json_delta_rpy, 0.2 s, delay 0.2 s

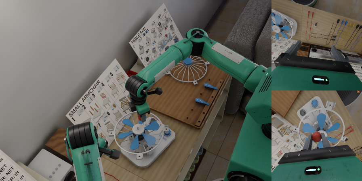R 568 -15 251, -1 0 -100, -80 60 1, 33. L 536 336 428, 0 0 -100, 0 100 0, 110. Base. Camera 140 598 1322, 37 -53 -76, -87 -47 -10

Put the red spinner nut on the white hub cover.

{"right": {"position": {"x": 0.1, "y": 9.5, "z": -7.6}, "rotation": {"roll": 0.2, "pitch": 0.3, "yaw": 2.0}, "grip": 0.00}}
